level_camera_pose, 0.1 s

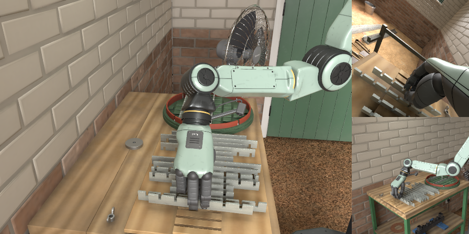R 51 476 554, 0 100 0, -16 0 -99, 0, tips 20 48 147, 30 67 149, 8 67 149, -13 51 67. Base. Camera 514, 0 44 90, 100 1 0
R513619389500600500484500401000t500500500i500500500m500500500r500500500 B500500500

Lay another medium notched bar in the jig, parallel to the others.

R513616389500600501484501401000t502518493i498491496m499491496
